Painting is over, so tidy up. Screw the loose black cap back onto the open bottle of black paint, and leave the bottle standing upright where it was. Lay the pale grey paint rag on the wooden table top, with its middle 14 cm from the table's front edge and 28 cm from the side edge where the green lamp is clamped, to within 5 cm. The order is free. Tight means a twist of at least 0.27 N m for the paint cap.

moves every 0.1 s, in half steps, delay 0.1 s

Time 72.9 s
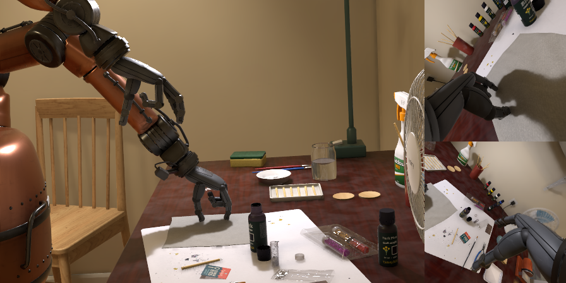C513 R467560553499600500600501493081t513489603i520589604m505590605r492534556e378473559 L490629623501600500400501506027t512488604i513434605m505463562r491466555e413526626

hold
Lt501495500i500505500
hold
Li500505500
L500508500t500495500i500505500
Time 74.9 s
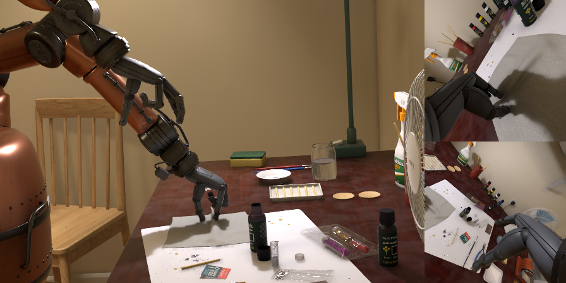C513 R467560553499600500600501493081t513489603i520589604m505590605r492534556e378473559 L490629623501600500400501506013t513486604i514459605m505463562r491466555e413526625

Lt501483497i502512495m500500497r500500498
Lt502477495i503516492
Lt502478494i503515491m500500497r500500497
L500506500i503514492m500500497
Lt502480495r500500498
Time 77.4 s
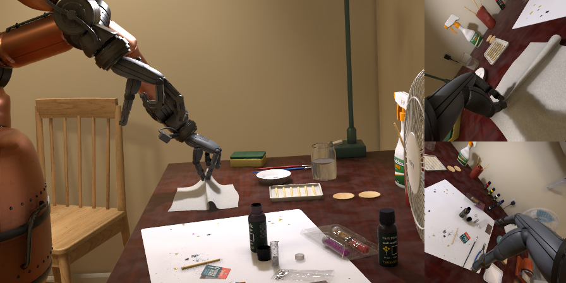C513 R467560553499600500600501493081t513489603i520589604m505590605r492534556e378473559 L487622688500600500400500506000t512476604i515465603m505462553r491464547e428520653

L496516584e522524558
L496520572e519528551
L496524556e515528540
L499524538e510526528
L499518524
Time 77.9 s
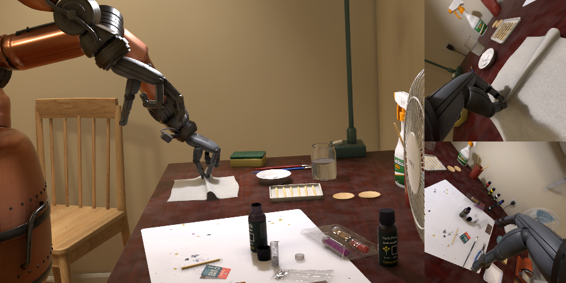C513 R467560553499600500600501493081t513489603i520589604m505590605r492534556e378473559 L486627705500600500400500506000t512476604i515465603m505462553r491464547e433526664

L500510514
L499504506
hold
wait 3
Lt503482495i503513493
Lt501490498i500500499m500501503r500501503
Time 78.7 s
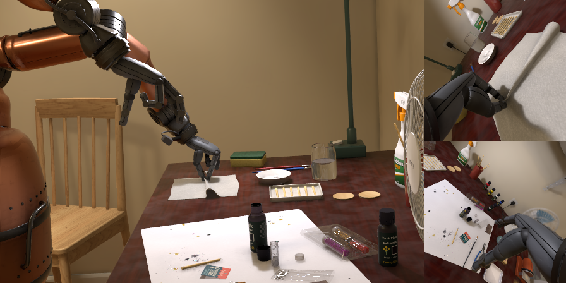C513 R467560553499600500600501493081t513489603i520589604m505590605r492534556e378473559 L486629708500600500400500506000t512476604i515465603m505462553r491464547e434528667

Lt501500500i498483503m500500506r500501504
Lt501505500i498476502m500501508r500503506
L500502500t501508501i498476501m500501506r500502506
Lt500508501i498482500r500501505
Lt500506501i498489500m500500502
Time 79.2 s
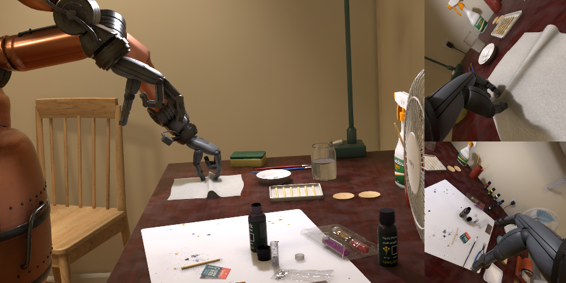C513 R467560553499600500600501493081t513489603i520589604m505590605r492534556e378473559 L486629708500600500400500506013t513479604i513442605m505464561r491467554e434528667

Lt500506500i499497500
Li500503501
Lt500494499i501504500
Lt501484498i502511499m500500498r500500498
Lt502477495i503517496m500500497
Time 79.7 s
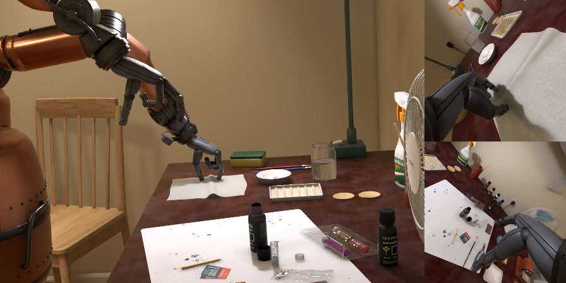C513 R467560553499600500600501493081t513489603i520589604m505590605r492534556e378473559 L486629708501600500400501506013t513477604i513440605m505464562r491466555e434529667

Lt502481495i502516496r500500497
Lt501492498i501506499m500500497
Lt499501501i499498501m500500497r500500498e500482526
Lt499503502i499497502r500500498e499462554
Li499496502m500500497r500500498e495456566
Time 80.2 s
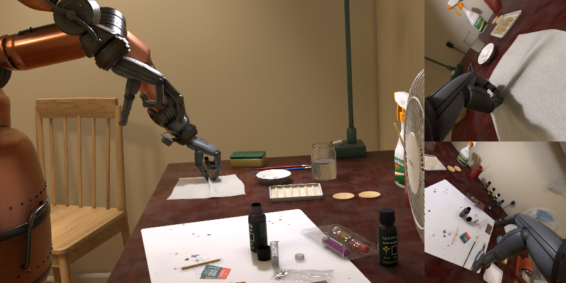C513 R467560553499600500600501493081t513489603i520589604m505590605r492534556e378473559 L486629708500600500400500506000t513464601i514450603m505464558r491466552e434527669

Lt500503501i499496501r500499498e492462570
Lt500501501m500499500e490468573
Lt500501501i499497501m500500502r500499500e488476571
Lt500501501i499497501r500500502e485480569
L500500502t500502501m500500503e485488565
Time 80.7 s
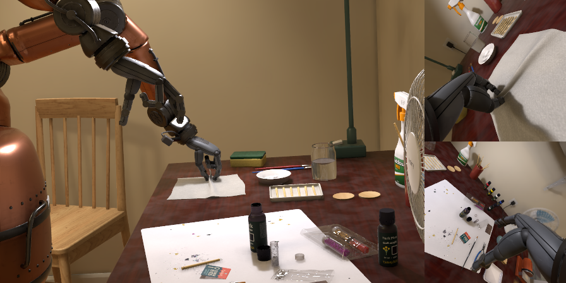C513 R467560553499600500600501493081t513489603i520589604m505590605r492534556e378473559 L486629708501600500400501506000t513467603i513447604m505463557r491465550e432517687

R500498500 L500500502r500500502e484492560
R502500500t500505501i500493501m500494500 L500498500m500500502e484494554
R508508503t500512501i500485501m500488500 L500488500t500507501i500495501m500500502r500500502
R519518507t500512501m500488500 L500476500t500517501i500489501r500501502
R537534509t500512500i500489500m500488500 L500458500t500522500i500486500m500500502r500501503
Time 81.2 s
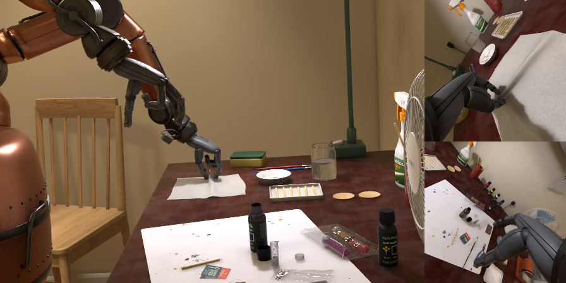C513 R469561554499600500600501493070t513497605i520578606m505581605r492534556e379474559 L486628708500600500400500506005t513471604i513443605m505464560r491466553e428514701

R551548511t500510500i500496500m500494500 L500442498t500518500i500488500m500500502
R566560517t500505500i500496500m500495500 L499430494496498501500
R574570520500500498500t500505500 L496430487493496505500
R578574521t501516499i500492500m500492499r500500498 L495442479488492511500
R580572519t500506500i500497500m500497500r500500499 L494456471484486516500
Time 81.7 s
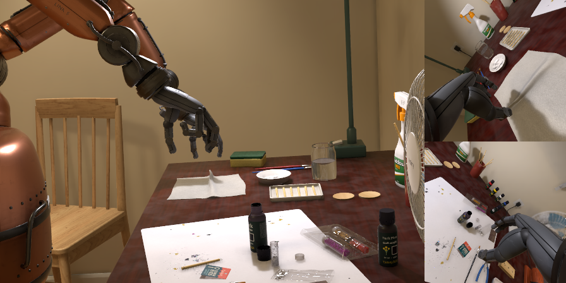C513 R485577558499600500600501493049t513509605i520570605m505572605r492534556e396483561 L486612706498600497400498504033t513491605i513429606m505464562r491467556e421502705

R576572521t500498500i500501500m500499500r500500501 L493468465479482519500
R572574518r500500501 L492476458475482521500
R563574513 L490480456473480521500
R553574509500500498500 L490480454475480521500
R542574504 L490480452475480523500
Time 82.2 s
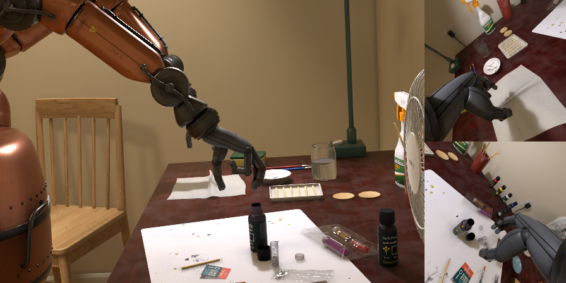C513 R506599562499600500600501493047t513510605i520570605m505569605r492534556e418508565 L483604693481594472403477488033t513492605i513429606m505463562r491467556e413501718

R533570498t500499500 L490482454475480523500
R524556499 L490484456473480522500
R518542500 L490484454473480521500
R510526499 L488484454475480521500
R504514499 L488484454475482523500
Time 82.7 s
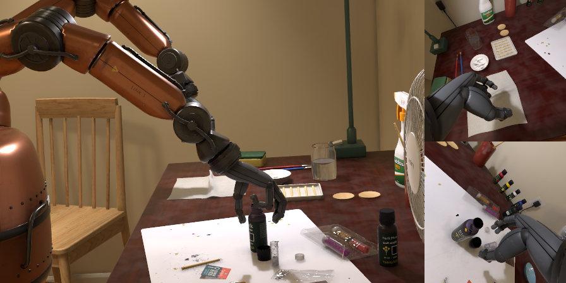C513 R512613562500600500600500494048t513509605i520570605m505569605r492534556e424523566 L480599680471579446414454479033t513492605i513429606m505463562r491467556e413504720

R502504498 L488482454475482523500e500516512
L488482456475480521500
L488484456475480521500
L488484454473480522500
L488484454473480522500
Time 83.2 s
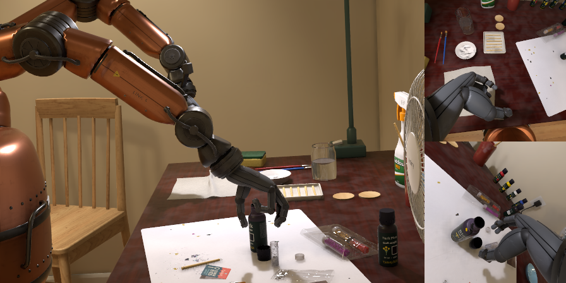C513 R512614562500600500600500493048t513509605i520570605m505569605r492534556e424524566 L477594668468560427428434478033t513492605i513429606m505463562r491467556e414506722

L488486454475480521500
L486484454475480521500
L486484454475480523500
L486484452475480523500
L486484452475480521500
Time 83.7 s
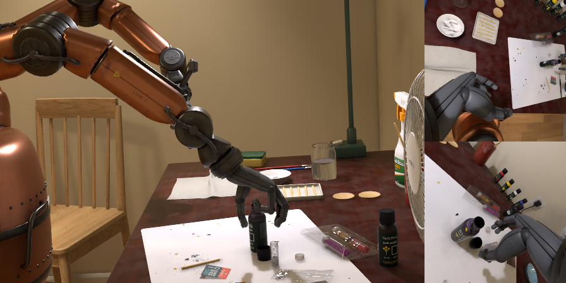C513 R512614562500600500600500493048t513509605i520570605m505569605r492534556e424524566 L474589655474534410448416484033t513492605i513429606m505463562r491467556e415510723

L486484454475480521500
L486484454475480521500
L488486456475482521500
L487488460477484519500
L490488468484486514500
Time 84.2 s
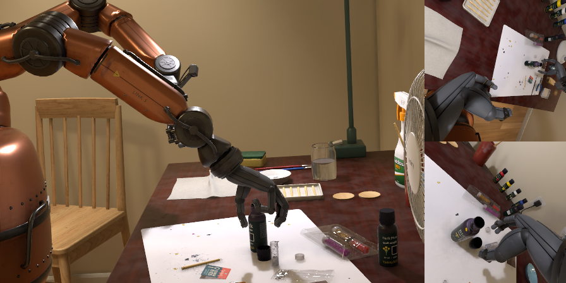C513 R512614562500600500600500493048t513509605i520570605m505569605r492534556e424524566 L471584642487508401467406496033t513492605i513429606m505463562r491467556e415514725

L493492477488490511500
L496496487493494505500
L497498495
L498498500498500500500
L500498500
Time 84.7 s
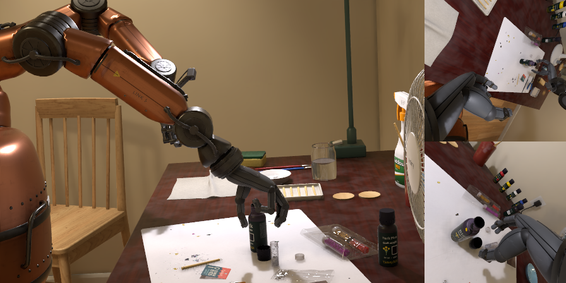C513 R512614562500600500600500494048t513509605i520570605m505569605r492534556e424524566 L469583638494500400474404501033t513492605i513429606m505463562r491467556e415516726

hold
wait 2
Lt500501500i500499500m500500501
Lt500505500i501494500m499499510
Lt500511500i504488500m499489528
Lt500515499i505484499m499463540
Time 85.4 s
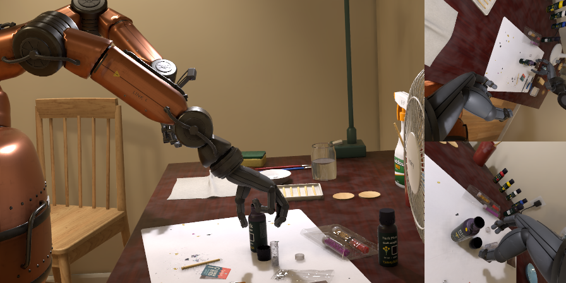C513 R512614562500600500600500493048t513509605i520570605m505569605r492534556e424524566 L470583638493500400474404502041t513496605i514423606m504463574r491467556e415516726

Lt500514498i505490499m501451532
Li504494498m501459515
Li502497499m501477502
hold
Lt500501500
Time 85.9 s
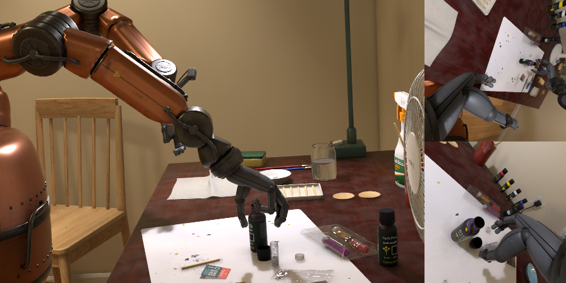C513 R512614562500600500600500493048t513509605i520570605m505569605r492534556e424524566 L470583638493500400474404502081t513510603i520411604m505413606r491467556e415516726

hold
hold
hold
hold
hold
hold
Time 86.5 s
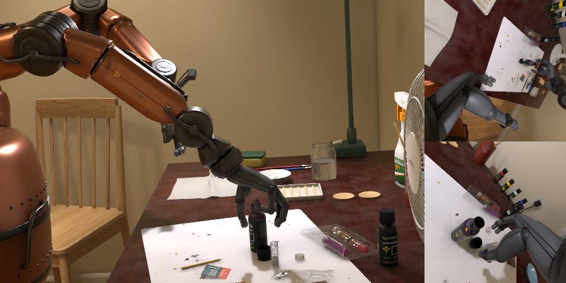C513 R512614562500600500600500493048t513509605i520570605m505569605r492534556e424524566 L470583638493500400474404502081t513511603i520410604m505411606r491467556e415516726

R500506500t500502500i500499500m500499500
R500514500t500508500i500497500m500497500r500500499
R500524498t500503500i500499500m500499500r500500499
R502532498t500509499i500495499m500495499r500500499
R502538500t500502500i500498500m500498500r500500501
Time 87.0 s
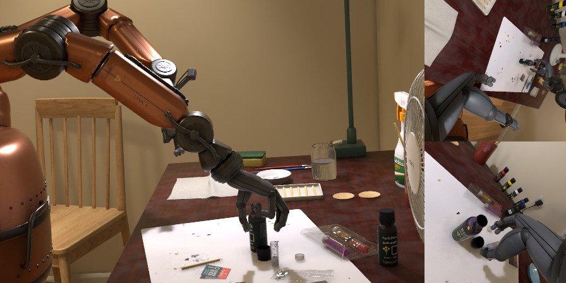C513 R512617562500600500600500493041t513514605i520568605m505568605r492534555e424527566 L470583638493500400474404502081t513511603i520410604m505411606r491467556e415516726

R502540500t500509499i500495500m500495500r500500499
R500534500t500496500i500500501m500500501r500500501
R500526498i500501500m500501500
R500518500
R500510500
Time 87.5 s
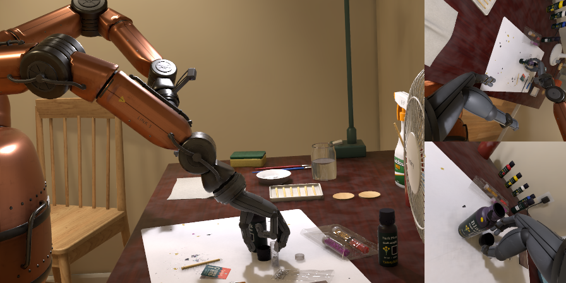C513 R513626562500600500600500494036t513516604i520565606m505565605r492534555e425535566 L470583638493500400474404502081t513511603i520410604m505411606r491467556e415516726

R500504500
R500500500
hold
Rt500506500i500494500m500494500
Rt500512500i500488500m500488500
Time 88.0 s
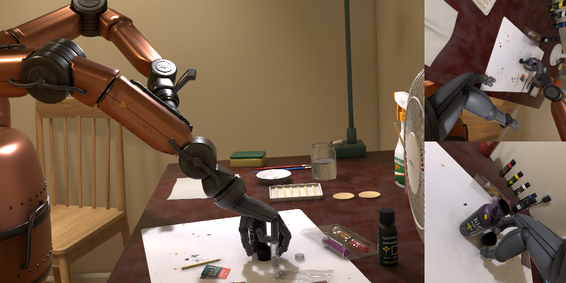C513 R513628562500600500600500494040t513513604i520566605m505566605r492534556e426537566 L470583638493500400474404502081t513511603i520410604m505411606r491467556e415516726

Rt500512500i500488500m500488500
Rt500502500i500499500m500499500
Rt501506498i500498499m500499499r500500499
Rt501513496i499495498m500496498r500500497
Rt501516495i499492497m500493497
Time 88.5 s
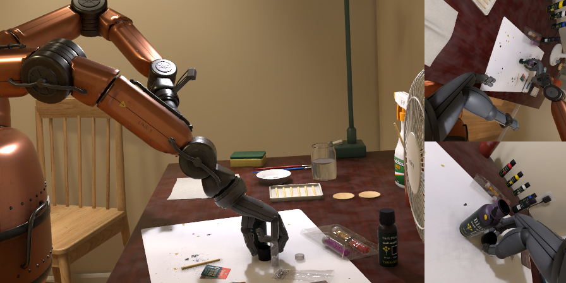C513 R513628562500600500600500494023t513521604i520558605m505557605r492534556e426537566 L470583638493500400474404502081t513511603i520410604m505411606r491467556e415516726

Rt501513496i499492498
Rt501514496i499491498m500492497r500500498
Rm500493498r500500498
Rr500500498
hold
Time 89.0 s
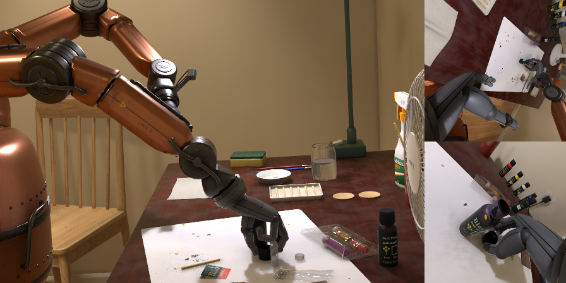C513 R513628562500600500600500494020t512524604i520556605m505556605r492534551e426537566 L470583638493500400474404502081t513511603i520410604m505411606r491467556e415516726

R500494500t502514496r500500498 Lt500485501i500514501m500510499
R500482500 Lt500483501i500516501m500511499
R498464502500500498500 Li500514501m500512500
R495442503499500494500r500501498 Lm500513500
R493422505499500490500 Lt500495500i500505500m500506500
